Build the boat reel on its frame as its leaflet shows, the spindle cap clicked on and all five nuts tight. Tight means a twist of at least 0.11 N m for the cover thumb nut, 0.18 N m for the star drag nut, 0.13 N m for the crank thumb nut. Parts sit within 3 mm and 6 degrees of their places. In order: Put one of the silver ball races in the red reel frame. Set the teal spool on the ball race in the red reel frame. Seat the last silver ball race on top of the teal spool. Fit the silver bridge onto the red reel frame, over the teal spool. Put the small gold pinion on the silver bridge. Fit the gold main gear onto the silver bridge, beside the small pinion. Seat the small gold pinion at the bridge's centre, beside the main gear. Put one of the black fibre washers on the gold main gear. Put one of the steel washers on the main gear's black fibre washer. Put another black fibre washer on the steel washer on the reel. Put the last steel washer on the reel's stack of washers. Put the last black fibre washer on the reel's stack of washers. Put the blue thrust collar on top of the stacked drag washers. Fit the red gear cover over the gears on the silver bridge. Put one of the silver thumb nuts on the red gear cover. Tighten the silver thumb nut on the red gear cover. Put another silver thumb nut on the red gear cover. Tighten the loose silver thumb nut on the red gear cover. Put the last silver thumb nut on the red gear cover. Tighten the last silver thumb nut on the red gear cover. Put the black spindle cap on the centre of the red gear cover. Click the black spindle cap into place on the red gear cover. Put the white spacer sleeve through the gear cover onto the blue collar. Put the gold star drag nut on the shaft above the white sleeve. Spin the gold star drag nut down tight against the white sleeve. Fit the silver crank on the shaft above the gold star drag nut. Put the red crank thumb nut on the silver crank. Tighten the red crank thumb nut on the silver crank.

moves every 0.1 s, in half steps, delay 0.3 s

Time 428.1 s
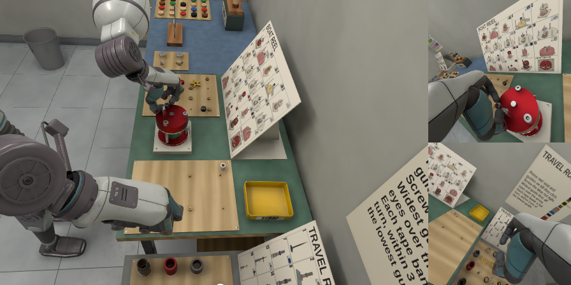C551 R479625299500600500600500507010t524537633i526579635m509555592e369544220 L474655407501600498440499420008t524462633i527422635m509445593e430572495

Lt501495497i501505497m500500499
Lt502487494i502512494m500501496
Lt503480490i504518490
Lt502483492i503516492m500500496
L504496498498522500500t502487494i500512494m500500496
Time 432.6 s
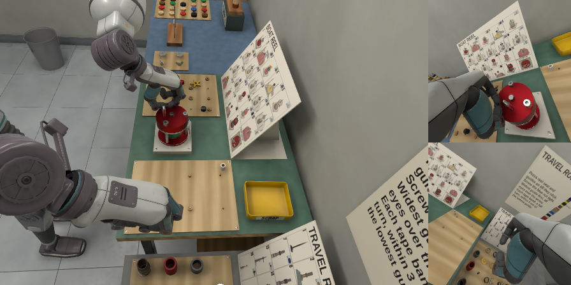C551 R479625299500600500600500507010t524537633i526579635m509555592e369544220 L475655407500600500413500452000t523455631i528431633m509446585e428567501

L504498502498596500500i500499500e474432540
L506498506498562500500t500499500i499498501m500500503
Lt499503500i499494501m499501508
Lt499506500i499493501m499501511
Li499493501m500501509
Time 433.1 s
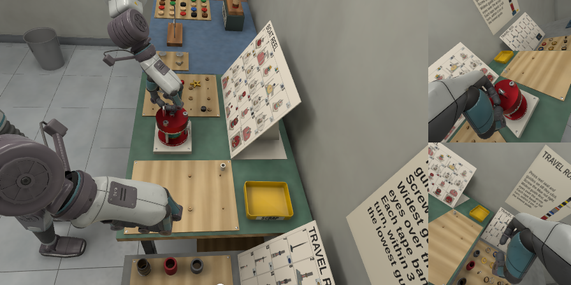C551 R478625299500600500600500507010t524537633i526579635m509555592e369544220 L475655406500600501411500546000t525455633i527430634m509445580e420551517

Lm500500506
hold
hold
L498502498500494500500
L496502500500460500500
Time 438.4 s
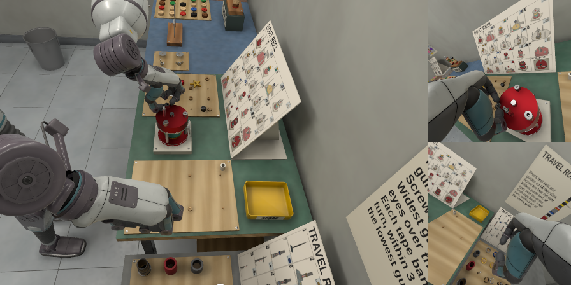C551 R479625299500600500600500507010t524537633i526579635m509555592e369544220 L474655407500600498436499423007t524462633i526422635m509445593e429574495

L502504500500498500500t502487494i502511494m500501496
L502504500500506500500t503481490i504517490
L504502500500542500500t503484492i503514493m500500496
L508500502500580500500t502487494m500500496e484448558
L506496502498598500500t503492497i496506498m500500496e475432576
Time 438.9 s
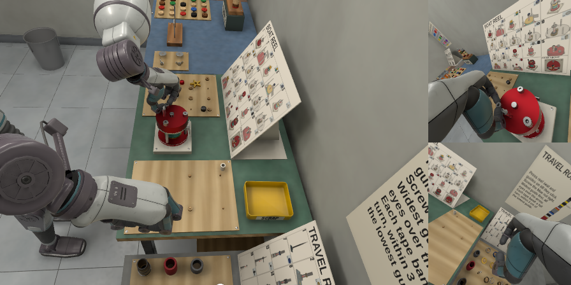C551 R479625299500600500600500507010t524537633i526579635m509555592e369544220 L474655407500600500443500418001t524457633i527427635m509445593e430576492

L504496502498602502500t503493498i498505499m500500496
L504496504498604502500t502494498i499503499m500500496e457440582
L504498504498604502500t502495499i500502499m500500496
L504498504498604502500t501497500i500501500m500500496e463436562
L506498504498598502500t500498500i500500501
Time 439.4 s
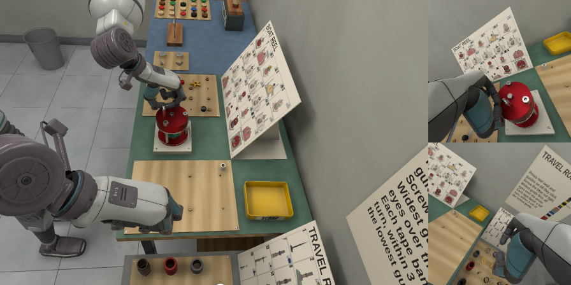C551 R479625299500600500600500507010t524537633i526579635m509555592e369544220 L475655407501600501405501469000t523454632i528431633m509446585e426565506

L508498506498562502500t500501500i500498500m500500501
L506498506498524502500t499504501i499494501m499500507
Lt499506501i499492501m499499509
Lt499506501i499493501m499500508
Lt499504500m500500506
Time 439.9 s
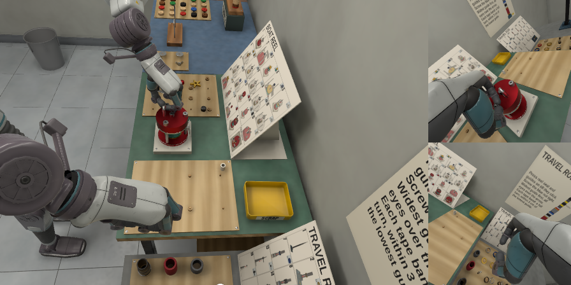C551 R478625299500600500600500507010t524537633i526579635m509555592e369544220 L475655406500600501412500548000t526455633i527430634m509445581e419551518

hold
hold
L500502500500494500500
L498502500500460500500e504530490
L496504500500422500500
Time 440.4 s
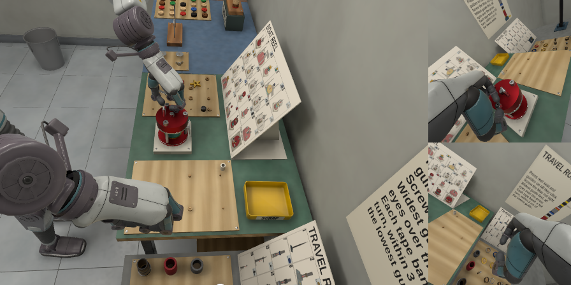C551 R479625299500600500600500507010t524537633i526579635m509555592e369544220 L476655407500600500413500550008t525462633i527422635m508446592e418550519

L496502500502402500500e528564454
L496502500502396500500e539558434
L496502498504396500500
L496502498504396500500e541558414
L496504498504398500500
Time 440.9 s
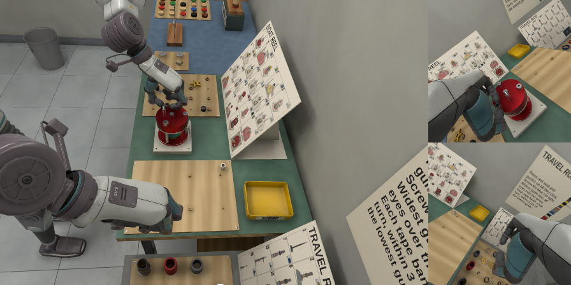C551 R479625299500600500600500507010t524537633i526579635m509555592e369544220 L475655407499600499400499505008t524462633i527422635m509446593e420559514

L496502498504404500500e529558418
L496502498506438500500t500495500i500503500
L498502498t500494500i500504501
hold
Lt500500499i499500500
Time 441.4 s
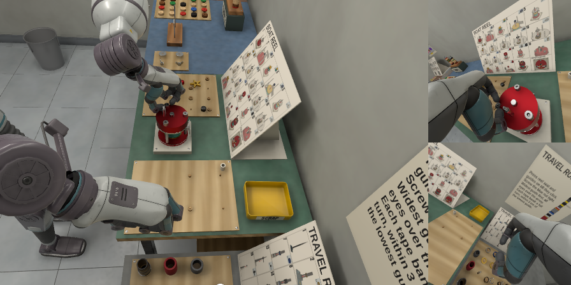C551 R479625299500600500600500507010t524537633i526579635m509555592e369543220 L474655407500600498436498423008t524462633i527422635m509446593e429575496

L500504500500500502500t501494497i501505497m500500499
L502504500t501486494i502512494m500500496
Lt503480490i504518490
Lm500500496
L504500500500522500500t504483492i502515492m500500496
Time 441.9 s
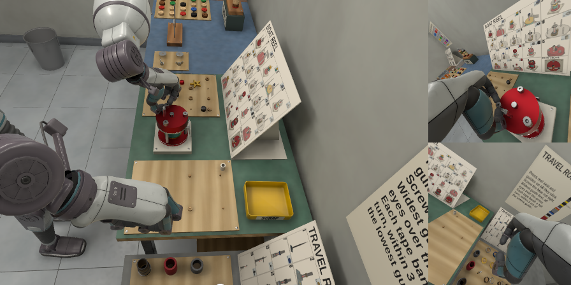C551 R478625299500600500600500507010t524537633i526579635m509555592e369544220 L474655407500600500444500417003t524458632i527425635m509446593e430576492

L508500498500562500500t504485493i496513493m500500496e490460544
L510502498500592500500t504487494i494511494m500500496e481440568
L508502498498602500500t505488495i496511495m500500496e469438578
L504500500498604500500t503492497i499507498m500500496e461442582
L506496500498604502500t502494498i501504499m500500496
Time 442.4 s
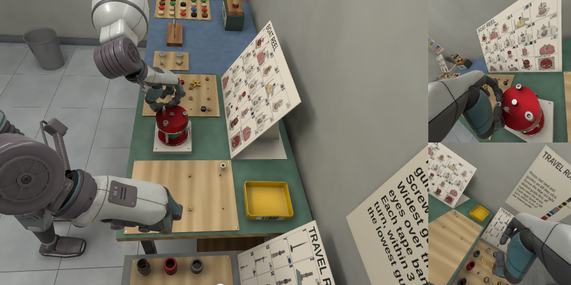C551 R479625299500600500600500507010t524537633i526579635m509555592e369544220 L474655408500600500429500430000t522455632i533428634m509445586e429573497

L504498500498604502500t501495499i501503500m500500497e461440568
L504498498498604502500t500496499i500502499m500499497
L504498500500582502500t500497500i500501500m500499500
L504498502500542502500t500501500i499498500m500500505
Lt500506501i499494501m500499509
